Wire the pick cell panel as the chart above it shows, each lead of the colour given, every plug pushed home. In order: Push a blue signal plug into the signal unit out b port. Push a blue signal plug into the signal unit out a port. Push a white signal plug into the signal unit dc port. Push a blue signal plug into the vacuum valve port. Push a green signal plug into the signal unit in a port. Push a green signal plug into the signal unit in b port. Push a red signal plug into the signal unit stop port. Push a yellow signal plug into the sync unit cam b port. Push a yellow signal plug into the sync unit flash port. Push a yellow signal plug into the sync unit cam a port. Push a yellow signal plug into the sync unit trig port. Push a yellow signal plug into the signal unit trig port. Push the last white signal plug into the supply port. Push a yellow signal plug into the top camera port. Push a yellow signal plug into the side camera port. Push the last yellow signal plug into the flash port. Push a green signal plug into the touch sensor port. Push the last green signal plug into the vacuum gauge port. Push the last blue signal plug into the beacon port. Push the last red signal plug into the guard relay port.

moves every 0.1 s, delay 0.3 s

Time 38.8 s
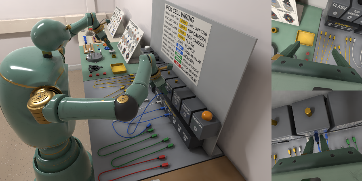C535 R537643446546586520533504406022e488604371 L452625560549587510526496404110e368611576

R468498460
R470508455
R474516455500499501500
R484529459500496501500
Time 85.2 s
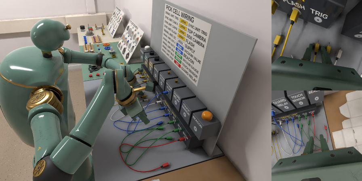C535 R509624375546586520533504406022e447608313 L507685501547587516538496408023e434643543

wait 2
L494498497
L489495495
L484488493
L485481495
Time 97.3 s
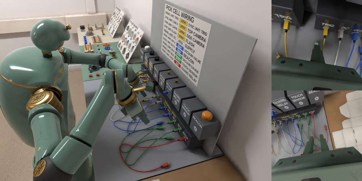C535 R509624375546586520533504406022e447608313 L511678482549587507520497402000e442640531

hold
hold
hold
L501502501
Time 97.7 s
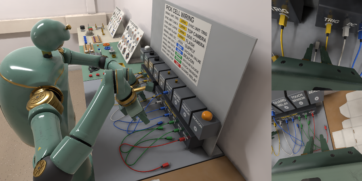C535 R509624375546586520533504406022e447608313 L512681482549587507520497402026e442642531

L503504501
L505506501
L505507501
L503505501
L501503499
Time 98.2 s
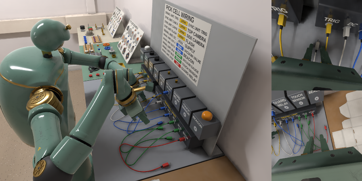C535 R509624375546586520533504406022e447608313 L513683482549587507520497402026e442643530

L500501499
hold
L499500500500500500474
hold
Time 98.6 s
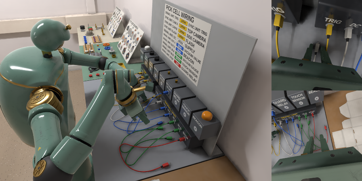C535 R509624375546586520533504406022e447608313 L514685482549587507520497402026e442643530

hold
L500499500
hold
hold
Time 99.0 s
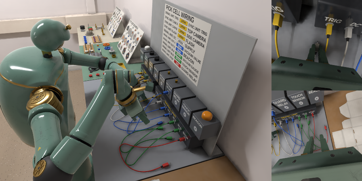C535 R509624375546586520533504406022e447608313 L514685482549587507520497402012e442643530

L494498499
L487495497
L480487495
L478477495e501487508
L484464497
L493454500
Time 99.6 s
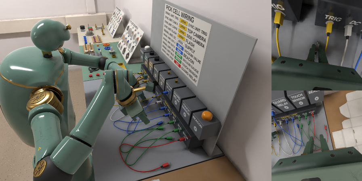C535 R509624375546586520533504406022e447608313 L511683481549587507520496402012e441643532

L505451506500498500500
L514452513500497500500
L519456517500496500500
L521460518500496500500
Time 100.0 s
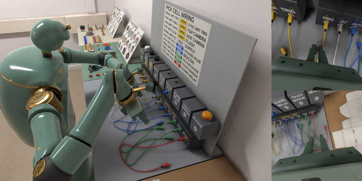C535 R509624375546586520533504406022e447608313 L505670480550587507520496402012e443636534

L520468516
L518476513500498500500
L515486509
L512494505
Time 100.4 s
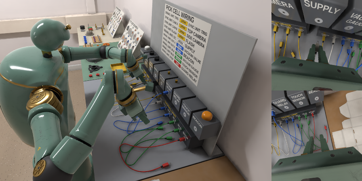C535 R509624375546586520533504406022e447608313 L513652487549587509525496403012e446623534

L507499503501500499500
L502499501
hold
hold
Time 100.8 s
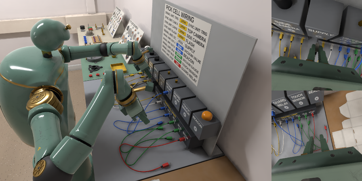C535 R509624375546586520533504406022e447608313 L519645491548587510527496404012e447619532

L503500501
L507500503
L508500503
L508499503
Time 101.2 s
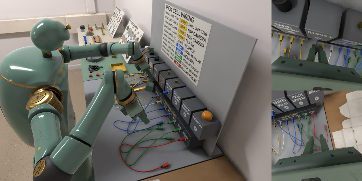C535 R509624375546586520533504406022e447608313 L520645491549587511527497404012e447619531

L508500503
L510500503
L510500503
L508499503500500499500
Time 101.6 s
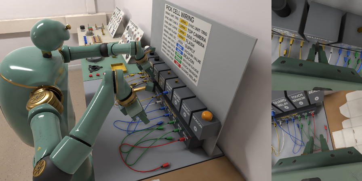C535 R509624375546586520533504406022e447608313 L523645492549587511527497404012e448619530

L503500502
L500500501
L499500500
hold
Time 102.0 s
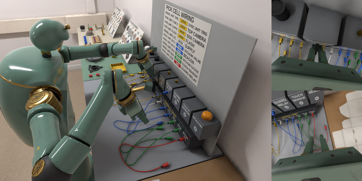C535 R508624375546586520533504406022e447608313 L524645492547588510526497404012e448619529

hold
hold
L499500500500500500514
L499500500500500500510
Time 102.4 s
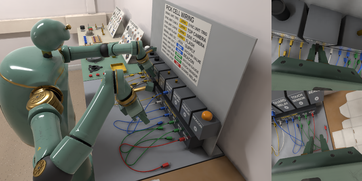C535 R509624375546586520533504406022e447608313 L524645492549587511527497404012e448619529

hold
hold
L499498500
L497493499
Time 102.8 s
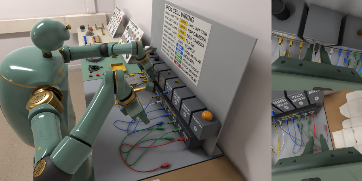C535 R509624375546586520533504406022e447608313 L524645492549587511527497404022e448619529

L492487499
L481483503
L470483511
L461491520e481497534
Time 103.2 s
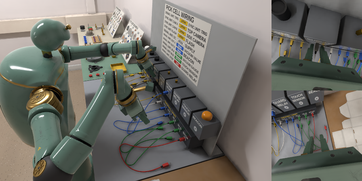C535 R509624375546586520533504406022e447608313 L523643492549587511527497404022e448618530

L457502528e475504540
L460515533500501501500e470513542
L467524536500503501500e466521539
L476532537500505501500e465530532
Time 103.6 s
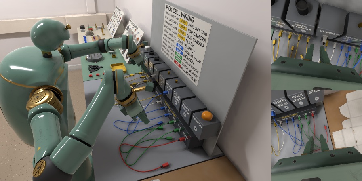C535 R509624375546586520533504406022e447608313 L508639500550586511526497404022e440616543

L484538537500506501500
L489542536500507501500
L492542535500507500500
L493541529
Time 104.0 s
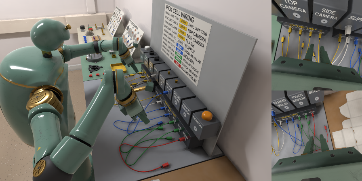C535 R509624375546586520533504406022e447608313 L498649513550586508521496402022e429624555

L494538522
L496529514
L498518507
L499508503500501500500
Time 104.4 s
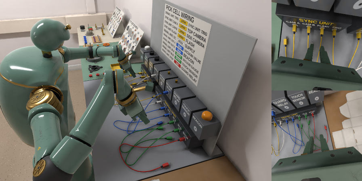C535 R509624375546586520533504406022e447608313 L495667526550586504514496401022e414638563

L499502501
L499500500500500500500
hold
hold
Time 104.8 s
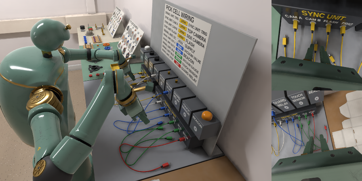C535 R509624375546586520533504406022e447608313 L494674529550587503513496401022e409642564

L497501499500498500478
L495503497500495500500
L493508496500492500500
L493512496500492500500
L498513498500495500500
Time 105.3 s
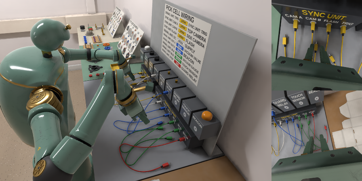C535 R509624375546586520533504406022e447608313 L494675529550587504514496401022e409642564

L503512501500498500526
L503508502
hold
hold
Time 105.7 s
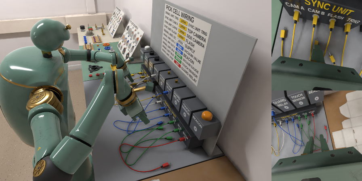C535 R509624375546586520533504406022e447608313 L492679528549587509524496403000e409644563

L500500500
L501502500
L503505500
L505506501
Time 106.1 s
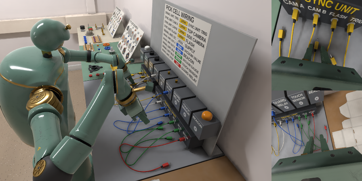C535 R509624375546586520533504406022e447608313 L493681528549587509524496403026e409645562

L505506501
L503504502
L500502502
hold
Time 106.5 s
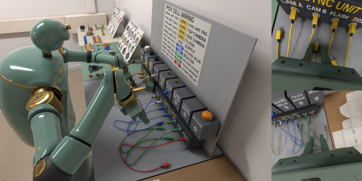C535 R509624375546586520533504406022e447608313 L494683529549587509524496403026e409646562

hold
L500500500500500500474
hold
hold
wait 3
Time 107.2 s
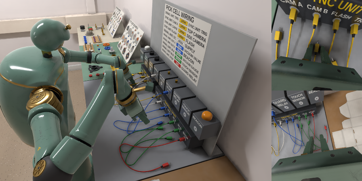C535 R509624375546586520533504406022e447608313 L495685529549587509524496403026e409647561

hold
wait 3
L494498498
L488495497
L482486495
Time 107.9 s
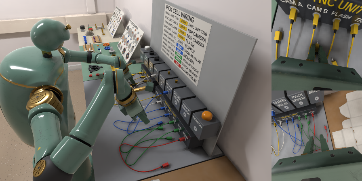C535 R509624375546586520533504406022e447608313 L495685529549587509524496403012e409647561

L480476494
L487463496
L498454499
L511451504500499501500
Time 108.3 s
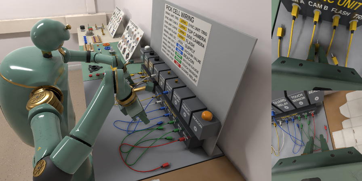C535 R509624375546586520533504406022e447608313 L489681528550586509524496403012e407644564

L521453507
L526456510500499500500
L528461510
L525469509500499499500
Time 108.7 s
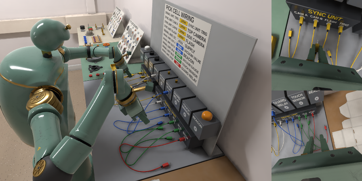C535 R509624375546586520533504406022e447608313 L490662528549587509525497403012e413634564

L522477508
L517486506501499499500
L513494504
L507498502
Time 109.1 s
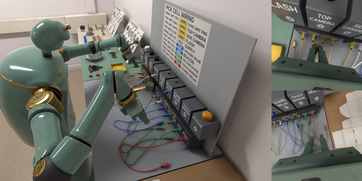C535 R509624375546586520533504406022e447608313 L500649531549587510526496403012e420628562

L502499501
hold
hold
L502500502
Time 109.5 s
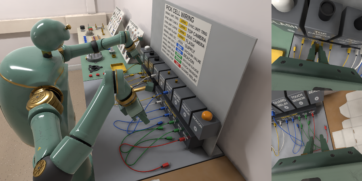C535 R509624375546586520533504406022e447608313 L506645533549587511526497404012e424626559

L506500504500500501500
L508500503
L508499502
L510499503
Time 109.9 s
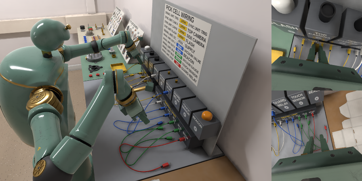C535 R509624375546586520533504406022e447608313 L507645534549587511527497404012e424626559

L512500504e507504493
L511500504
L509500503
L503500502
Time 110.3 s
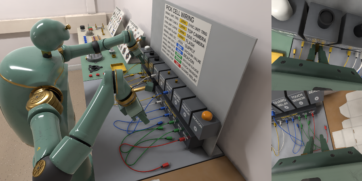C535 R509624375546586520533504406022e447608313 L510645535548587510526497404012e426626557

L499500501
L498500500
hold
hold
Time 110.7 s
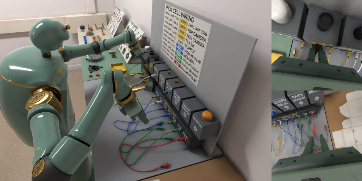C535 R509624375546586520533504406022e447608313 L511645535548587510526497404012e428626556

hold
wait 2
L499500500499500500514
L499500500499500500510
hold
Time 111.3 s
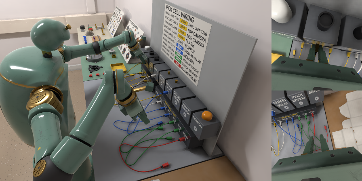C535 R509624375546586520533504406022e447608313 L511645535549587511526497404012e427627557

hold
L498496499
L495491499
L490486495
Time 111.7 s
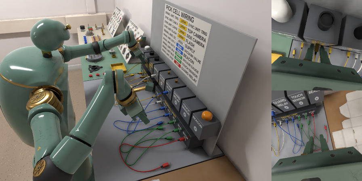C535 R509624375546586520533504406022e447608313 L511645536549587510526496404022e427627557

L483482489
L476484479
L470492469
L468501462
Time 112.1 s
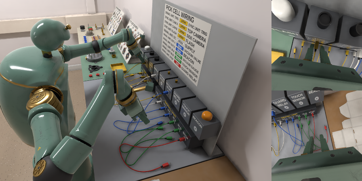C535 R509624375546586520533504406022e447608313 L508641534549587510526496404022e426625558

L468507460
L472513464500497501500
L478520472500493501500e508498494
L485525480500489501500e510502492
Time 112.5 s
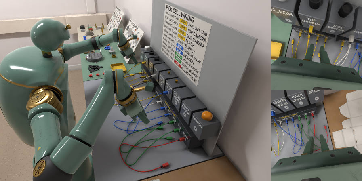C535 R509624375546586520533504406022e447608313 L494639518549586510527496404022e425618560

L492527487500485500500
L496527493500483500500
L498529496500482500500
L501531498500482500500
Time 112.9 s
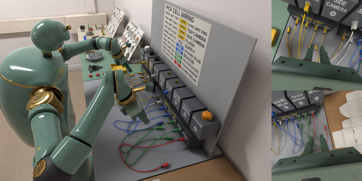C535 R509624375546586520533504406022e447608313 L488649509547586518541497409022e429618557

L502533499499483500500
L502532500499484500500e508513489
L501529500500485500500e508513489
L500523500500488500500
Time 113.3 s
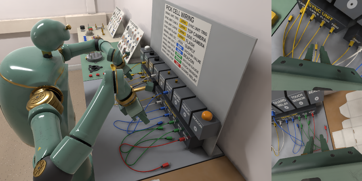C535 R509624375546586520533504406022e447608313 L487661508541586529561497421022e432619553

L500517500500491500500
L500509500500495500500
hold
hold
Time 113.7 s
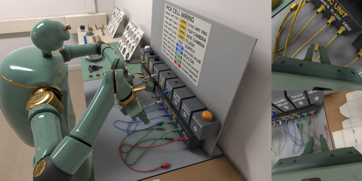C535 R509624375546586520533504406022e447608313 L488672508534587536576497435022e436623549

hold
L501504500500502500507
L502509500500505500500
L503513500500508500500
L503515500500510499500
